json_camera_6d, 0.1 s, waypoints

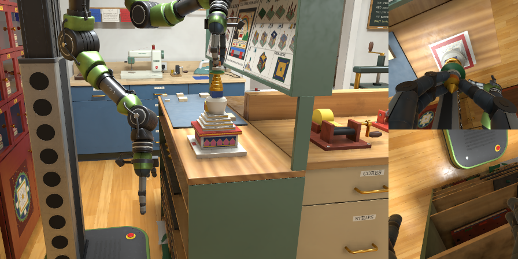R -148 198 1069, 4 87 49, 2 -49 87, 126, tips 0 -88 137, 12 87 138, -12 87 138. L 75 -224 1106, 0 95 30, -25 29 -92, 13, tips 0 16 142, 12 -14 145, -12 -14 145. Base. Camera 1277, 1 -95 -30
{"right": {"position": [-0.148, 0.198, 1.069], "rotation": [-0.999, 0.022, 0.039, 0.023, -0.491, 0.871], "gripper": 0.126, "thumb": [0.000, -0.088, 0.137], "index": [0.012, 0.087, 0.138], "middle": [-0.012, 0.087, 0.138]}, "left": {"position": [0.075, -0.224, 1.106], "rotation": [0.967, 0.074, -0.243, -0.254, 0.295, -0.921], "gripper": 0.013, "thumb": [0.000, 0.016, 0.142], "index": [0.012, -0.014, 0.145], "middle": [-0.012, -0.014, 0.145]}, "base": [0.000, 0.000, 0.000]}

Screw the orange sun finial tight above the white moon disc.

{"right": {"position": [-0.148, 0.198, 1.069], "rotation": [-0.999, 0.021, 0.039, 0.023, -0.490, 0.872], "gripper": 0.126, "thumb": [0.000, -0.088, 0.137], "index": [0.012, 0.087, 0.138], "middle": [-0.012, 0.087, 0.138]}, "left": {"position": [0.074, -0.224, 1.106], "rotation": [0.752, 0.196, -0.629, -0.659, 0.220, -0.719], "gripper": 0.000, "thumb": [0.000, -0.003, 0.133], "index": [0.012, 0.002, 0.138], "middle": [-0.012, 0.002, 0.138]}, "base": [0.000, 0.000, 0.000]}
